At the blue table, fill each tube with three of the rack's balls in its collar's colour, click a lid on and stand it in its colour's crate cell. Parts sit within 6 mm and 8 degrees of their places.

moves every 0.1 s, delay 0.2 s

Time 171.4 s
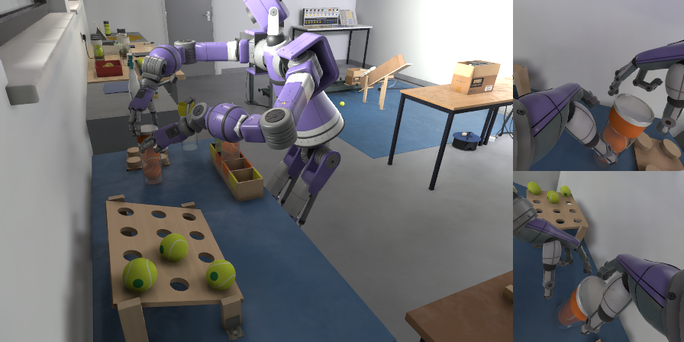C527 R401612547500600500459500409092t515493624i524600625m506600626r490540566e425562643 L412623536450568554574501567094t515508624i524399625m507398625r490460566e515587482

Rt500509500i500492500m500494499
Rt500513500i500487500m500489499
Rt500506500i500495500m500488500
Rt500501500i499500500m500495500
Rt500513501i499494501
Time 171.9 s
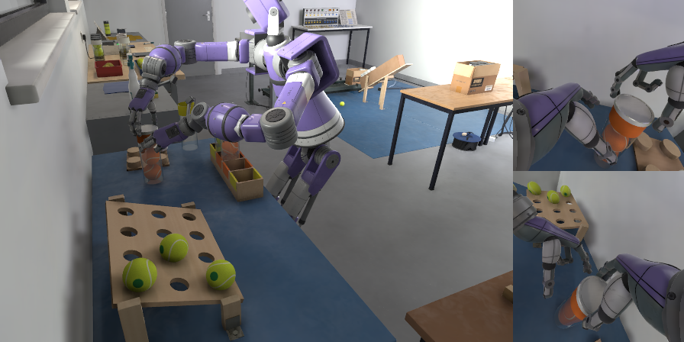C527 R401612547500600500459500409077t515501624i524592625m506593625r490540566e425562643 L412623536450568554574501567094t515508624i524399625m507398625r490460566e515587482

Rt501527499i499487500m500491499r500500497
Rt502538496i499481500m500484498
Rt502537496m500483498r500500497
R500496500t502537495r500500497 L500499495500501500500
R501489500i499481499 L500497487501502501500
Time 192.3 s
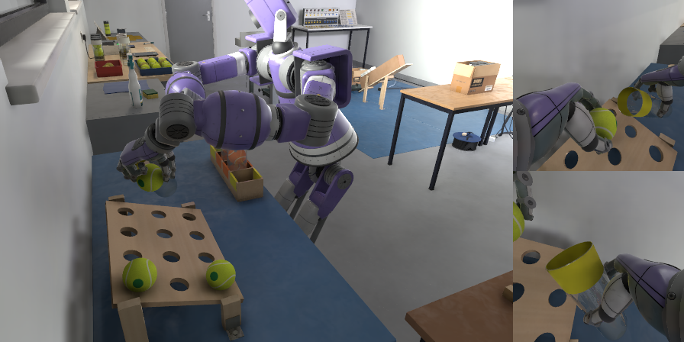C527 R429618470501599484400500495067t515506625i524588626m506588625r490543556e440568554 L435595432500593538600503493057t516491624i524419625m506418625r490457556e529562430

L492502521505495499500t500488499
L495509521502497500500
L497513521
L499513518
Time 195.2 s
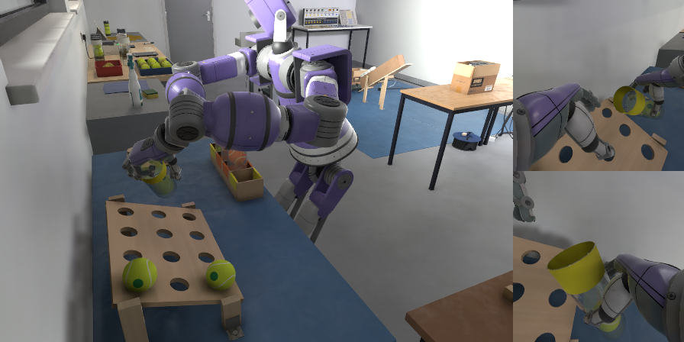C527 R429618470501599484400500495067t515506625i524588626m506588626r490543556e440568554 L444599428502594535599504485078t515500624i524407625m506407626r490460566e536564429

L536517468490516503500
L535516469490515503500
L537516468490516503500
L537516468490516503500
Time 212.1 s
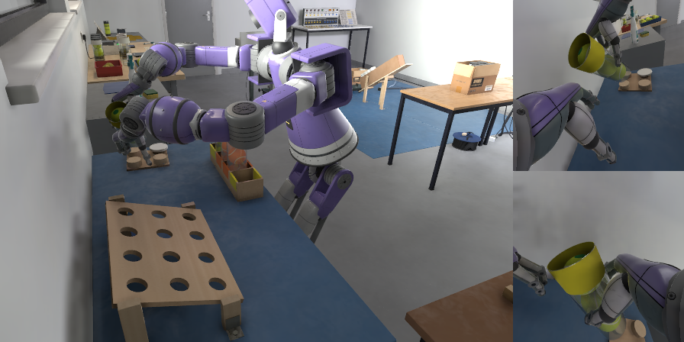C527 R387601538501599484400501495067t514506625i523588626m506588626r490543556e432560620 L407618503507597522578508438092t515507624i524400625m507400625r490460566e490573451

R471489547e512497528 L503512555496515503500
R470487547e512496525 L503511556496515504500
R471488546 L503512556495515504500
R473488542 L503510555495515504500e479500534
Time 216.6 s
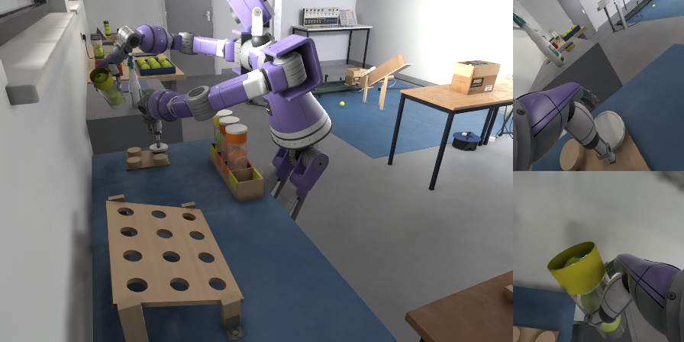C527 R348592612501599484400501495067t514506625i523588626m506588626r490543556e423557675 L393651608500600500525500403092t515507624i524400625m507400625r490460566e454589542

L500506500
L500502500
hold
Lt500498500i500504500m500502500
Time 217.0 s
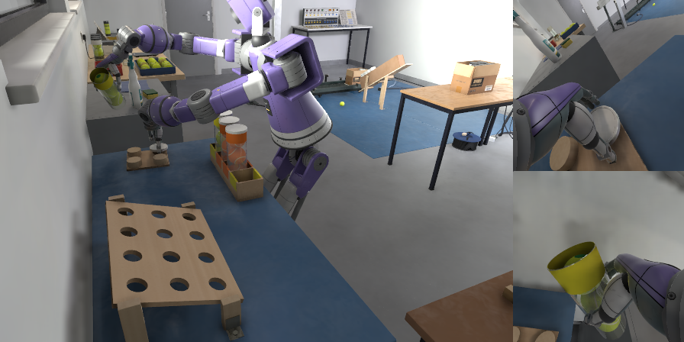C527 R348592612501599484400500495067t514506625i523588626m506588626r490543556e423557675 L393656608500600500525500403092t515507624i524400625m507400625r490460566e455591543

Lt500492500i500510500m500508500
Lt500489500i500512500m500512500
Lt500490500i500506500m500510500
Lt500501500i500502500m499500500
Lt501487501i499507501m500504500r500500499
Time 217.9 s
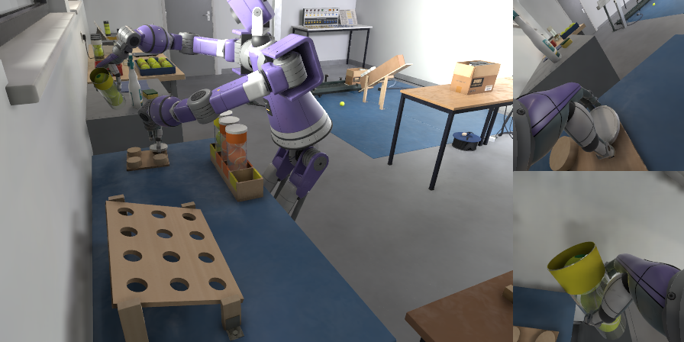C527 R348592612501599484400501495067t514506625i523588626m506588626r490543556e423558675 L393656608500600500525500403075t515499625i524409626m506409625r490460564e455591543

R508504490497499500500 L501485499e496490491
R516508480494499499500 L505473496r500500497e495484478
R523513472491498499500 L511463492500499500500e497480467
R528517465489498498500 L523461484r500499497e502480455
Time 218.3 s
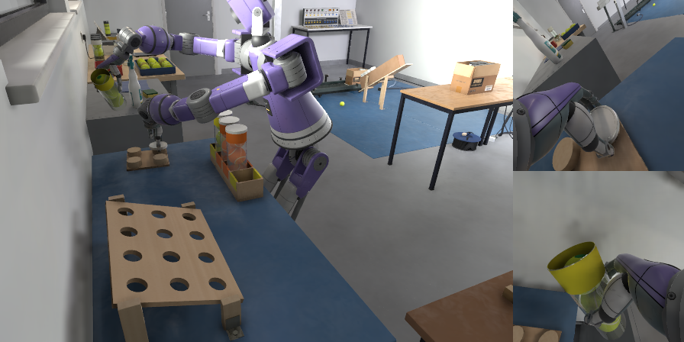C527 R350594609501598481400500495067t514506625i523588626m506588626r490543556e423559676 L393652607499600500525500403074t515498625i524410625m506409625r490460561e454587539

R531518461487498498500 L533462478500499500500e507479447
R532520459487497498500 L538466475500498499500e511479447
R532520460487497498500 L539465474r500499498e514479451
R532519460488497498500 L538465475501498499500e516479457
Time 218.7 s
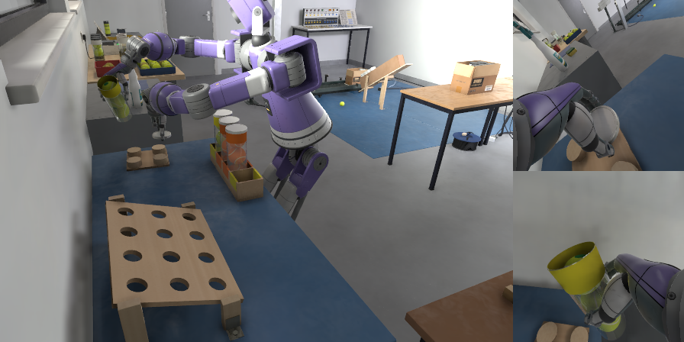C527 R362601593504594465400502492067t514506625i523588626m506588626r490543556e424563677 L403636600498600500527500404074t515498625i524410625m506409625r490459558e456578518

R533520460488497498500 L538465475e519479460
R532520460487498498500 L538466474500498499500e521479463
R531519461487498498500 L537466475e522480467
R531520461488497498500 L537466475500498499500e524480468
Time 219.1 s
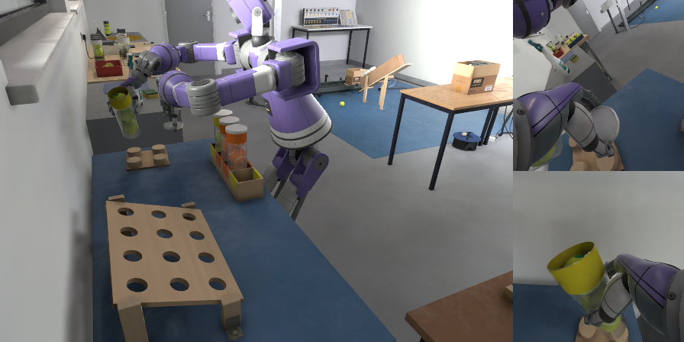C527 R376609575508586449401502487067t514506625i523588626m506588626r490543556e423570674 L420621589498600500530501405074t515498625i524410625m506409625r490458556e464569500

R532520460488497499500 L537465475e526479470
R531520461487498499500 L537466475500499498500
R532519460487498498500 L537465475500499499500
R530520462488498498500 L536466475500498499500
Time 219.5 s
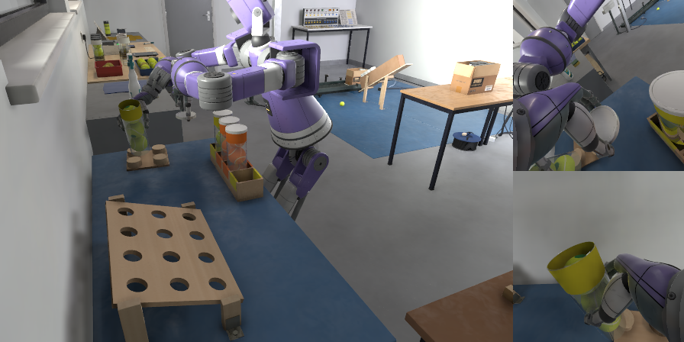C527 R389617558512575435401502483067t514506625i523588626m506588626r490543556e421581667 L436606579499600500532501405074t515498625i524410625m506409625r490458556e475560487

R528520464488498498500 L534466472500498499500
R522520473491498499500e508529482 L524467467500498499500
R515521482494499499500e508523487 L509470462499497499500
R508522490496499500500e508518492 L485481463
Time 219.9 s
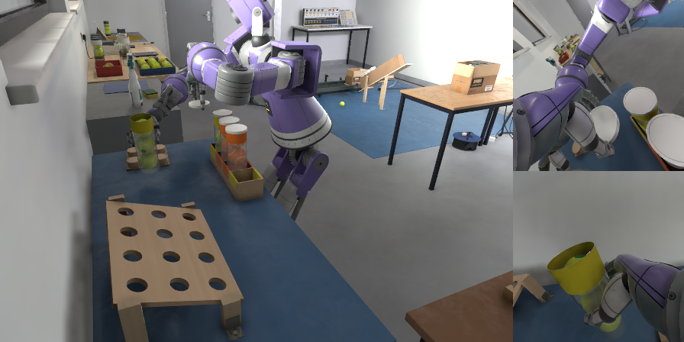C527 R402626541517562423402501480067t514506625i523588626m505588626r490543556e424596658 L450592567499600500535501406074t515498625i524410625m506409625r490458556e491554476

R504522495 L464494467500498499500
R500519499 L451503471500498499500e490506504
R500514500 L449508475500498499500e484504507
R500508500 L448509476500498500500
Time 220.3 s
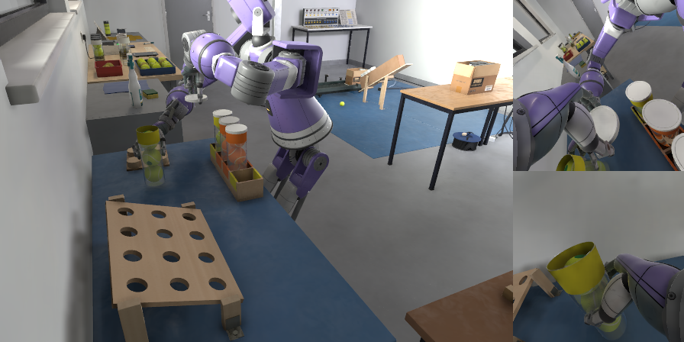C527 R405635537518558421402500478067t514506625i523588626m505588626r490543556e427602655 L442586552499600500539501408074t515498625i524410625m506409625r490458556e495554474

L448509477499498500500
L449510477499498500500
R500502501 L450513478500498501500
L461522483e482509512
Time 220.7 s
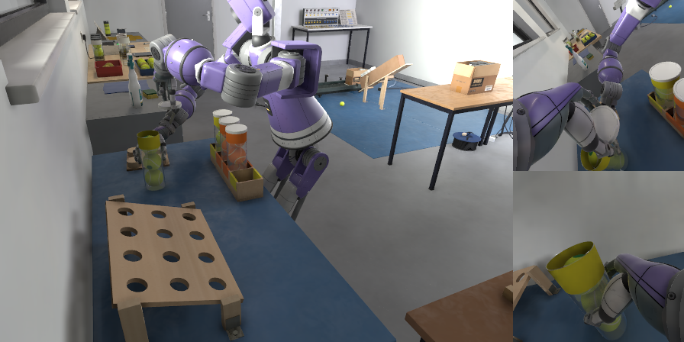C527 R405637537518558421402500478067t515506625i524588626m506588626r490543556e428603655 L420589542501600500541500409074t515498625i524410625m506409625r490458556e485557479

L474532489499499501500
L487529494499499501500
L495521498
Rt501534495i499482499 L499510500
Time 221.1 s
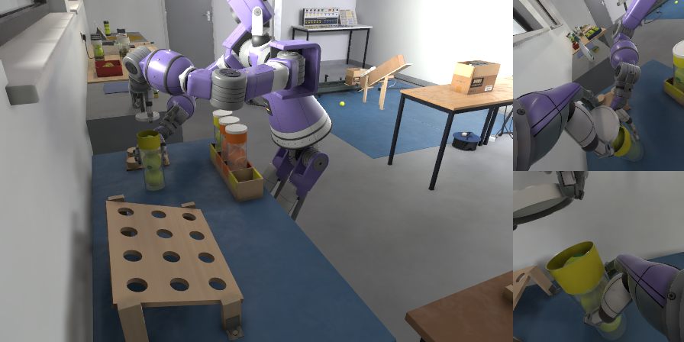C527 R405637537517558420402500478067t515506625i524588626m506588626r490543556e428603655 L406600536501600500543500410074t515498625i524410625m506409625r490458556e480562483

hold
hold
L504502496506500503500
L507506493512500506500
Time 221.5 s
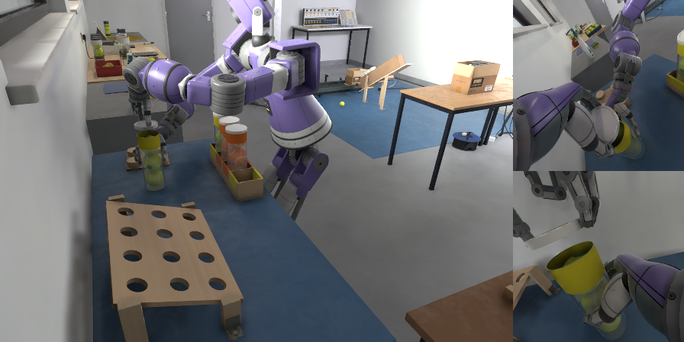C527 R405637537517558421402500478067t515506625i524588626m506588626r490543556e428603655 L405603536500600500543500410074t515498625i524410625m506409625r490458556e480564483

L507509491515500507500
L505509492514500507500
L502510495509500504500
L500510499
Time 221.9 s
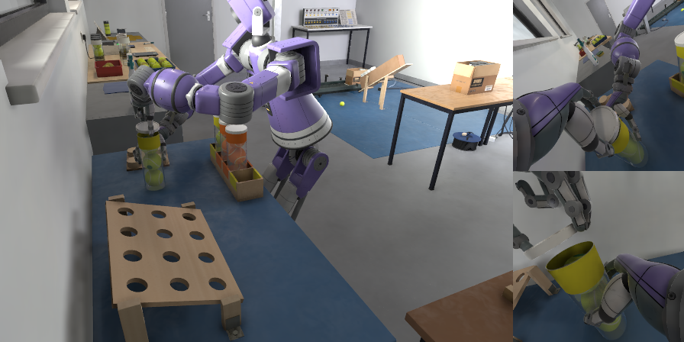C527 R405637537517558421402500478067t515506625i524588626m506588626r490543556e428603655 L408606534492598517542518411074t515498625i524410625m506409625r490458556e489572478

L498507503
L497503506500499500500e497498501
L496501508499495500500
L495500509498490499500
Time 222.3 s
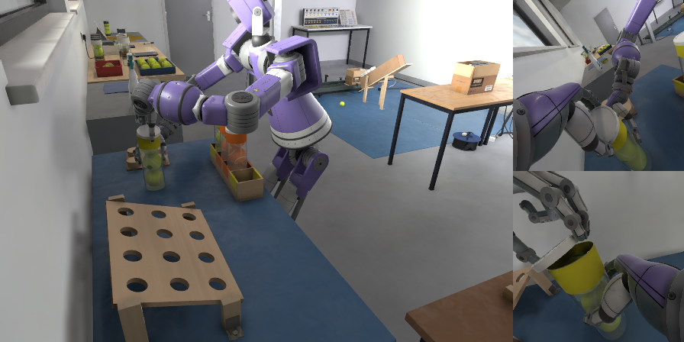C527 R405637537518558421402500478067t515506625i524588626m506588626r490543556e428603655 L407609534490597522542524412074t515498625i524410625m506409625r490458556e489574479

L496501507496487497500
L498502505494485496500
L498502504493483495500
L498502502494482495500
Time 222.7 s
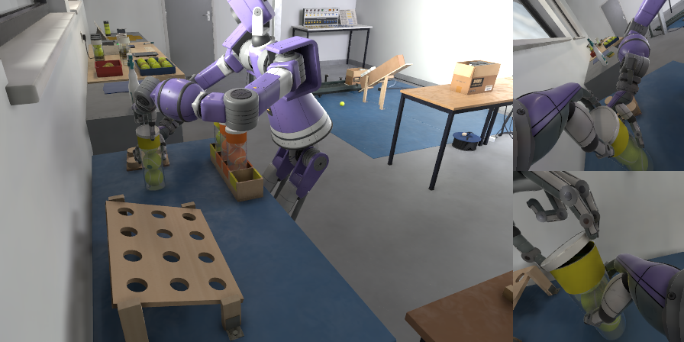C527 R405637537517558421402500479067t515506625i524588626m506588626r490543556e428603655 L406610537490598516555519419074t514499625i524411625m506410626r490458556e489570478

L498502502495481495500
L498501501495481495500e496485501
L498501500496481495500
L499501500497481496500
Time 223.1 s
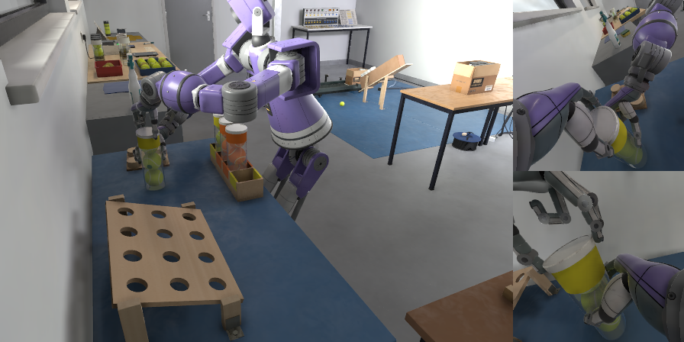C527 R405637537518558421402500479067t515506625i524588626m506588626r490543556e428603655 L405611537495600505576507435074t514499625i524411625m506410626r490458556e487565478

L501502499498482497500
L502502498499484499500t502473499i498513500m500512499r500499500
L502501499500490500500t500491501i499505500m500504500r500499500
Lt500501500i500499500m500499500r500501500
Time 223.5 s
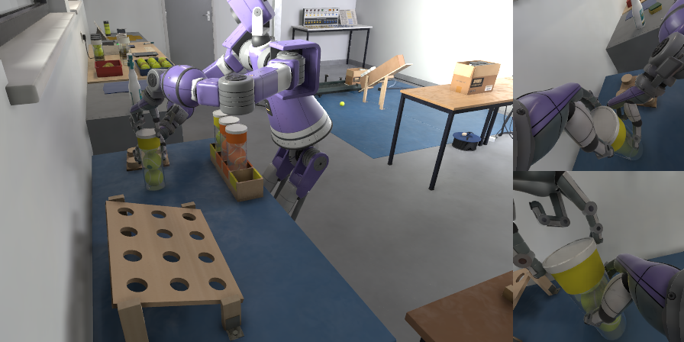C527 R405637537518558421402500478067t515506625i524588626m506588626r490543556e428603655 L406612536500600500590500457074t514499625i524411625m506409626r490458556e486562479

L501501499500499499500t500502500m500499500r500501500
Lt501502500i500499500m500499500
Lt501502500i500499500m500499500
L500500500t500505500i500493500m500494500r500500502
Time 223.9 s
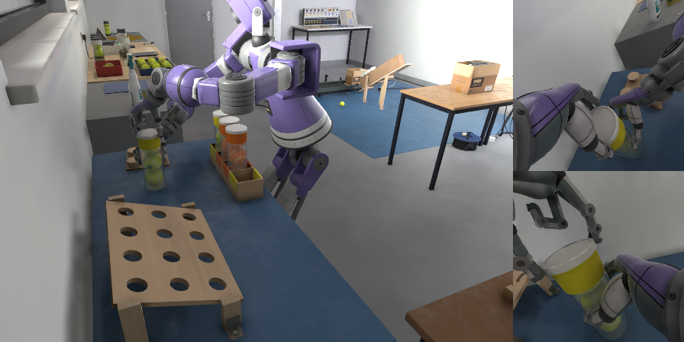C527 R405637537518558421402500478067t515506625i524588626m506588626r490543556e428603655 L406612536500600500593500464079t514501624i524408625m506407626r490458556e486562479

Lt500505500i500491500m500492500r500501505
Lt501503500r500501505
Li500498500m500498500r500501506
Li500501500r500501505
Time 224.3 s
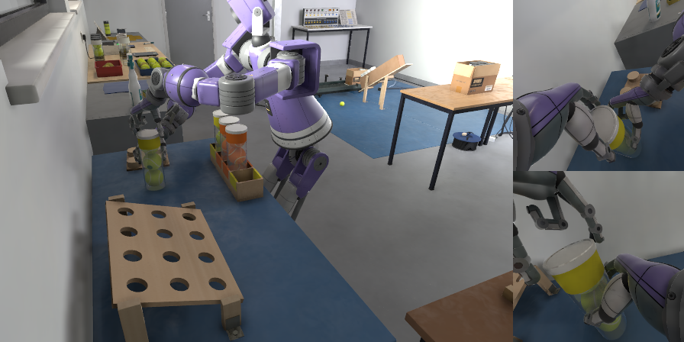C527 R405637537518558421402500478067t515506625i524588626m506588626r490543556e428603655 L406612536500600500593500463092t514507624i524399625m506400626r490459559e486562479

hold
Lr500500502
hold
Lr500500501
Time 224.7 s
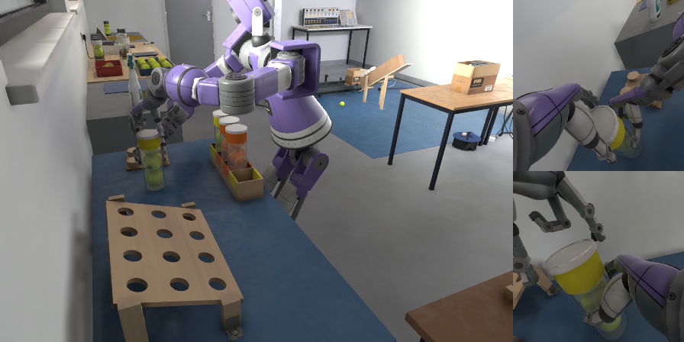C527 R405637537518558421402500478067t515506625i524588626m506588626r490543556e428603655 L406612536500600500593500463092t515507624i524400625m506399626r490460566e486562479

L500499500
L500494500
L502489499
L511486494e510490494
L522486490
L528493487
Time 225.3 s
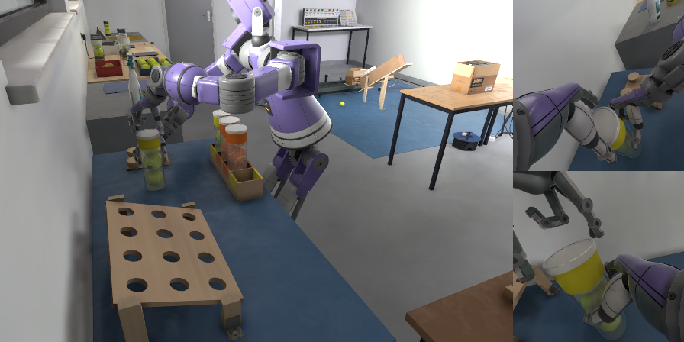C527 R405637537518558421402500478067t515506625i524588626m506588626r490543556e428603655 L407609536500600500593500463092t515507625i524400625m506399626r490460566e488560478

L527501487
L517511492
L507517497
L502518500
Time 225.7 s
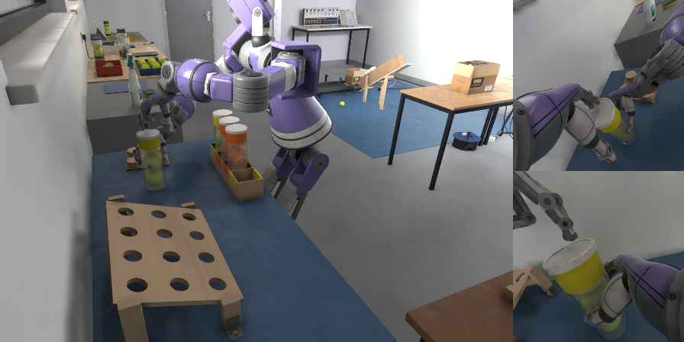C527 R405637537518558421402500478067t515506625i524588626m506588626r490543556e428603655 L418607531499600500593501464092t515507624i524400625m506399626r490460566e498560473

L501518500
L501518499
Lm501501502
hold
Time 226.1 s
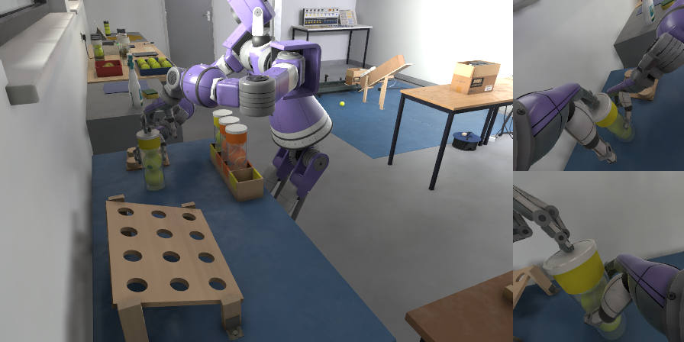C527 R405637537517558421402500479067t515506625i524588626m506588626r490543556e428603655 L418610531496600501593504463092t515507624i524400625m506399623r490460566e500562472

Li499500500m500501503
R498501500
Lm500501504
R499501500
hold
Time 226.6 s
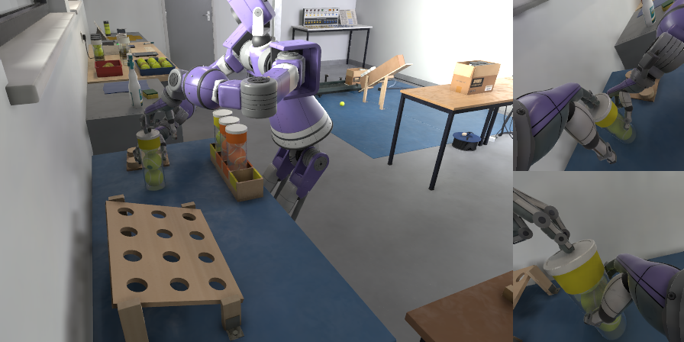C527 R405637537518558421402500478067t515506625i524588626m506588626r490543556e427603655 L418610530494600501593506463092t515507624i524399625m506399624r490460566e500562472

Rt500529496i498485499m500486497 L501515500m500501504
Rt500512500i499494500m500494499 L501511500
Rt500499500i500501500m500500501 L500506500
Rm500501500 L495499502
Rt500498500i500501500m500501500 L489490505
Rt500498500i500502500m500502500 L478490509
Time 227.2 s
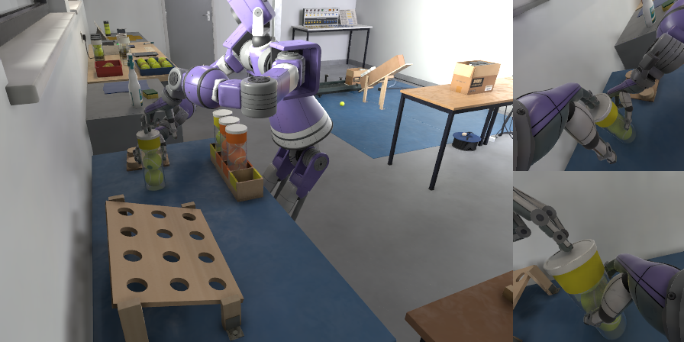C527 R405637537518558421402500478071t515504625i524590625m506590626r490543556e427603655 L418609530496600501593504464092t515507624i523400625m506400627r490460566e499562472

Rt500496500i500504500m500504500 L469495513m500499498
Rt500490500i500510500m500509500r500498504 L472505511
Rt500490499m500509499r500497506 L483512506m500499498
R500498503t500494500i499506500r500497507 L493514502
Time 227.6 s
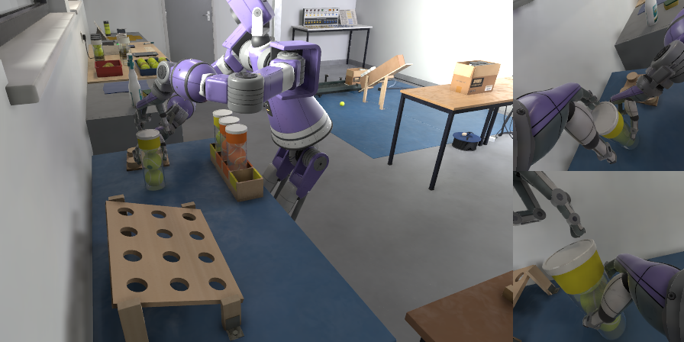C527 R405637537518558421402500479078t515500625i524593626m506593626r490543556e427603655 L409606535500600500593500463092t515507624i523400625m506400627r490460566e488561478

R499495508m500503500r500499506 L498513501
R496489516 L500509501
R495483524
R494479529
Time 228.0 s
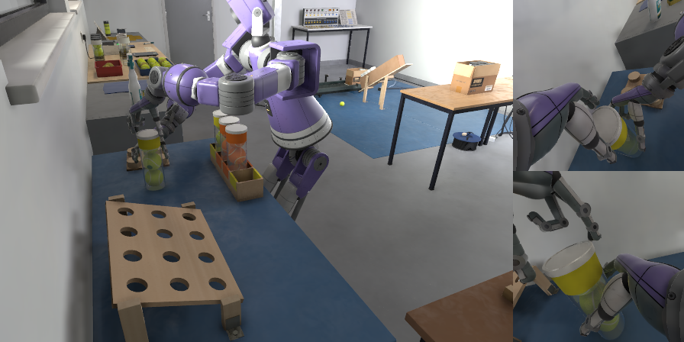C527 R405636539518558421402500479095t515492624i524602626m506602625r490540565e427601659 L406612536500600500593500463092t515507624i523400625m506399626r490460566e486563479

R494479529 L501500500
R495483523
R497489514e500485513
R498495507
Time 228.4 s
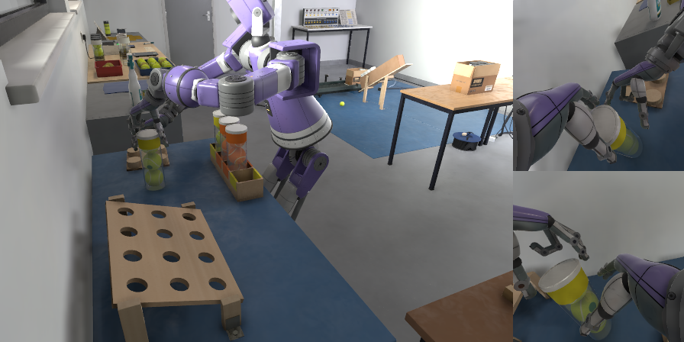C527 R402627551517558421402500479095t515492624i524602626m506602625r490540565e428593670 L406612536500600500593500463092t515507624i523400625m506399626r490460566e486563479

hold
hold
Lt500499500i500503500m500501500
Lt500493500i500508500m500507500
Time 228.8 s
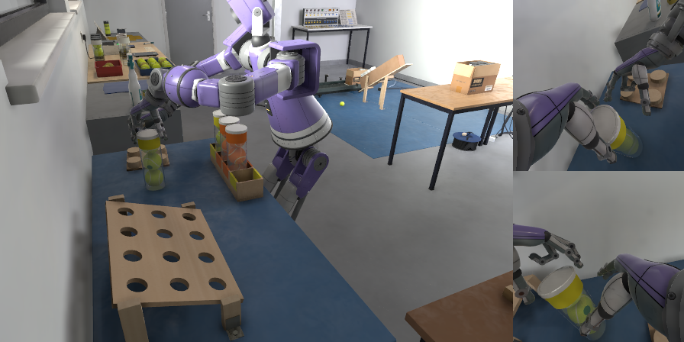C527 R401625554518558421402500478095t515492624i524602626m506602625r490540565e428591672 L406612536500600500593500463091t515506625i523400625m506400626r490460566e486563479

Lt500489500i500513500m500511500
Lt500489500i500505500m500511500
Lt500502500i500500501m500505500
Lt500491501i500506501r500500499
Lt501477500i500514500m500509499r500500497
Lt501463497i499518499m500515498
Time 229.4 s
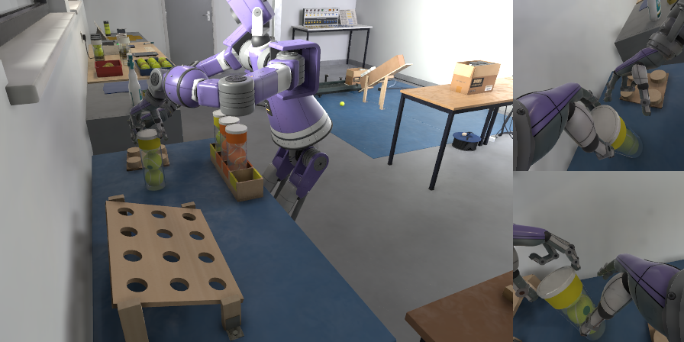C527 R401625554518558421402500478095t515492624i524602626m506602625r490540565e428591672 L406612536500600500593500463078t515501625i523408626m506408626r490460566e486563479

Lt502464497i499518500m500516498r500500497
R498496501 L500496500i498519500m500516498r500500497
R496490503 L500490500
R492479507 L500480497i498519499r500500497e501487499
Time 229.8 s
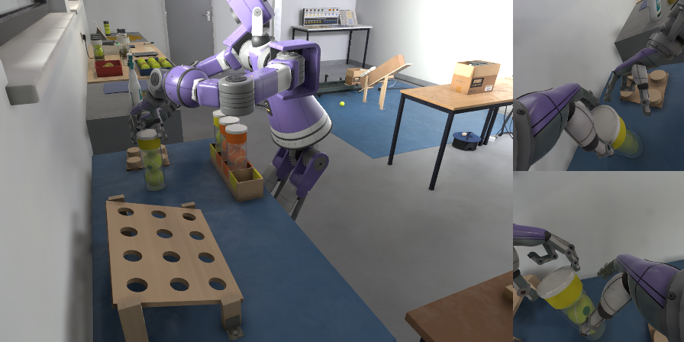C527 R401624554518558421402500478095t515492624i524602626m506602625r490540566e428590672 L406612536500600500593500463074t515498625i524409626m506409625r490460562e486563479

R487468511 L500470493500499500500
R483458514 L500464484500494500500r500499497
R482454514 L501463475500488500500
R483455513e499469511 L501467471500486500500
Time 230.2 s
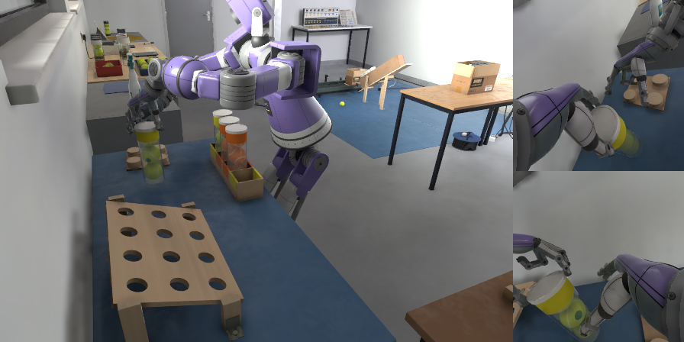C527 R396612558517558421402500479095t515492624i524602626m506602626r490540566e426581676 L406600532500600500594500467074t515498625i524410626m506409625r490459559e488557478

R484459512e500471509 L501472472500488500500r500499498
R488469510 L500480479500491500500
R492480507 L500487486500494500500
R496490503 L500493493
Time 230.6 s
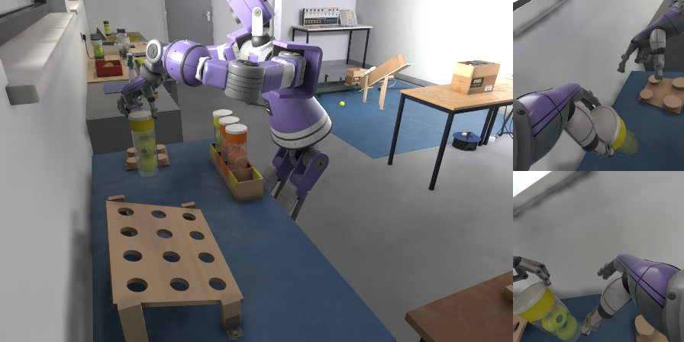C527 R390595563518558421402500478095t515492624i524602626m506602626r490540566e426570679 L406589521500600501599500484074t515498625i524410626m506409625r490458556e492552476

L500497498499499500500
hold
hold
hold
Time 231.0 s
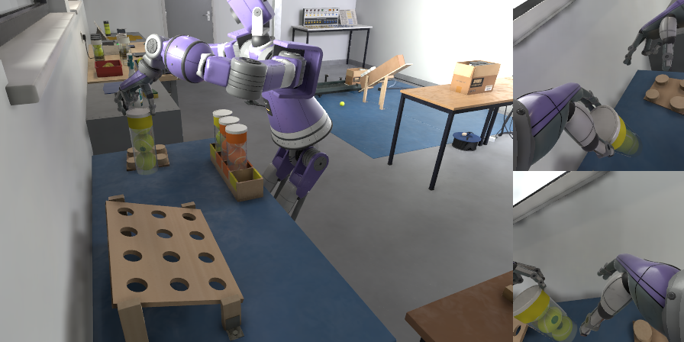C527 R389592564518558421402500478095t515492624i524602626m506602626r490540566e426569680 L406587519500600500599500487074t515498625i524410626m506409625r490458556e493551476

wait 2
B498501500
B497502500
B496502500
B495502500
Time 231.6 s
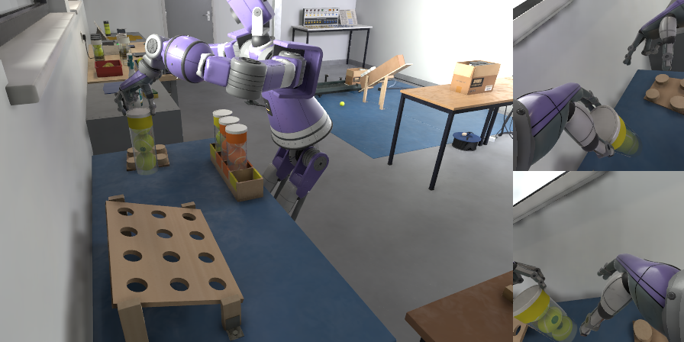C527 R389592564518558421402500478095t515492624i524602626m506602626r490540566e427569680 L407587519500600500599500486074t515498625i524410626m506409625r490458556e493551476

L500500500 B494502500
R500500501 B494503500
B493504500
B492504500
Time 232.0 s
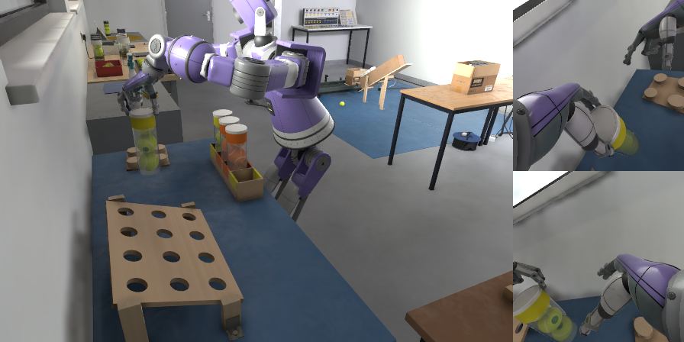C527 R392592564518558421402500478095t515492624i524602626m506602626r490540566e430569680 L409587519500600500599500486074t515498625i524410626m506409625r490458556e496551476

Lt503465496r500499500 B492504500
B491504500
B491505500
B491505500
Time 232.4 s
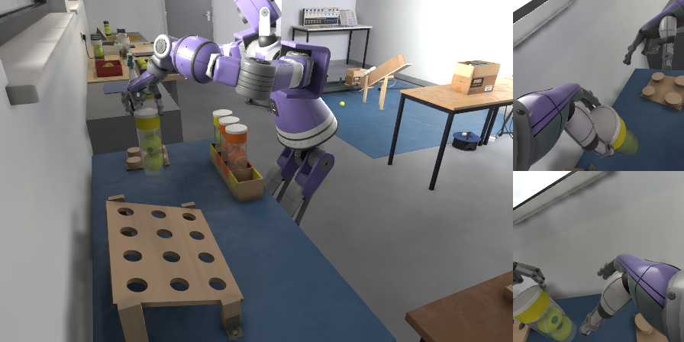C527 R396592564518558421402500478095t515492624i524602626m506602626r490540566e434569679 L413587519500600500599500486074t516498625i524409625m506409625r490457556e500551475

B490505500
B490505500
B490505500
R500500500 B491504500
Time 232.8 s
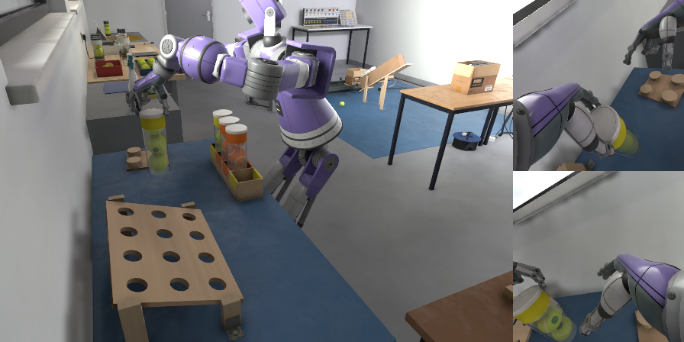C527 R400592564518558421402500478095t515492624i524602626m506602626r490540566e438569679 L418587519500600500599500486074t516498625i524409625m506409625r490457556e505551475

B491504500
B491504500
B492504500
B492504500
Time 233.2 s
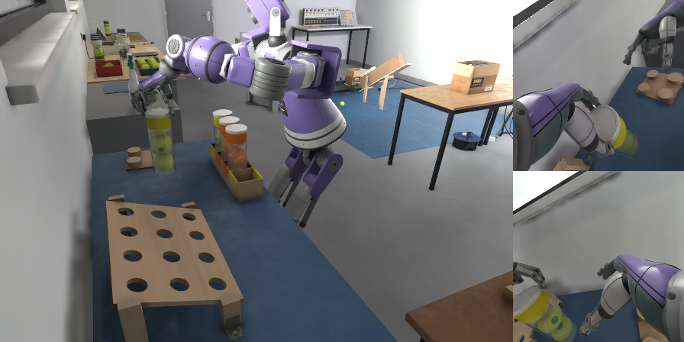C527 R405592563518558421402500478095t515492624i524602626m506602626r490540566e443569679 L422587519500600500599500486074t516498625i524409625m506409625r490457556e509551475

B493504500
B494503500
B495503500
B495502500
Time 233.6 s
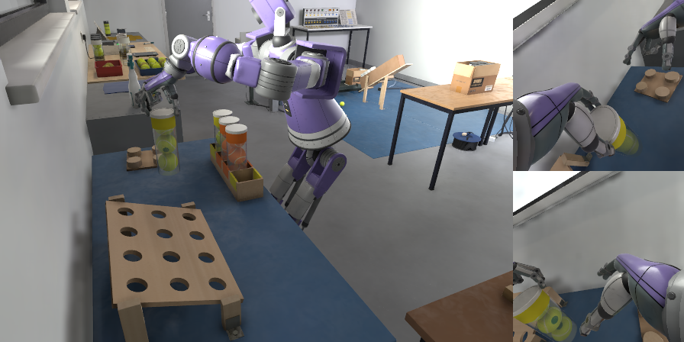C527 R408592563518558421402500478095t515492624i524602626m506602626r490540566e446569679 L426587518500600500599500486074t516498625i524409625m506409625r490457556e512551475

B496502500
B497501500
hold
hold
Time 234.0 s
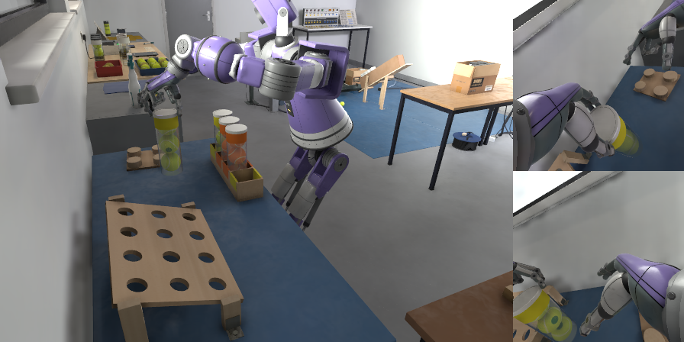C527 R410592563518558421402500478095t515492624i524602626m506602626r490540566e448569678 L428587518500600500599500486074t516498625i524409625m506409625r490457556e514551474

hold
B499501500
B497502500
B496502500
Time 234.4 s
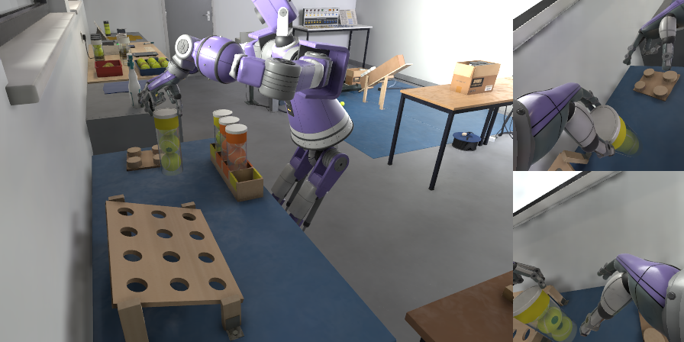C527 R410592563518558421402500478095t515492624i524602626m506602626r490540566e448569679 L427587518500600500599500486074t516498625i524409625m506409625r490457556e514551474

B495502500
B495503500
B494503500
B493503500
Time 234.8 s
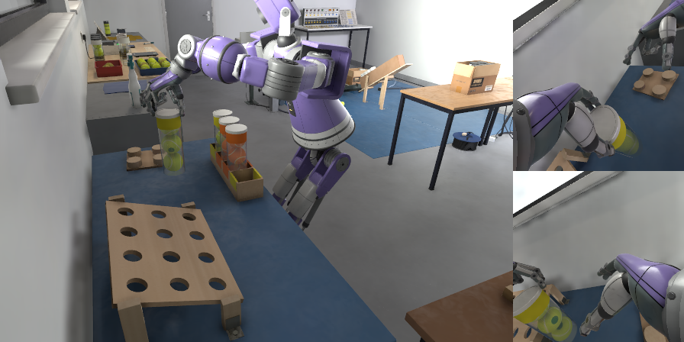C527 R412592563518558421402500478095t515492624i524602626m506602626r490540566e450569678 L430587518500600500599500486074t516498625i524409625m506409625r490457556e517551474

B493503500
B492504500
Lt501465497i498519499 B492505500
B491505500
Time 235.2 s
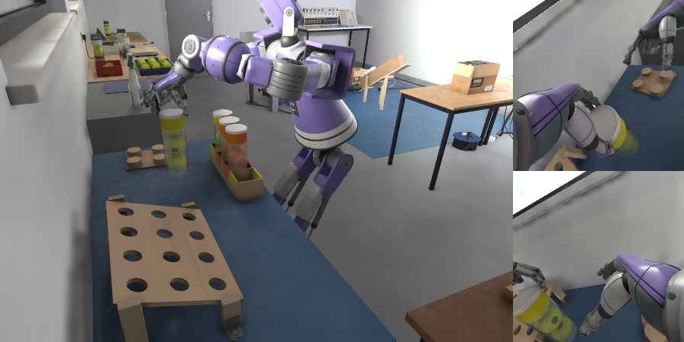C527 R416592563518558421402500478095t515492624i524602626m506602626r490540566e454569678 L433587518500600500599500486074t516498625i524409625m506409625r490457556e520551474

B491504500
B490504500
B490505500
B490505500
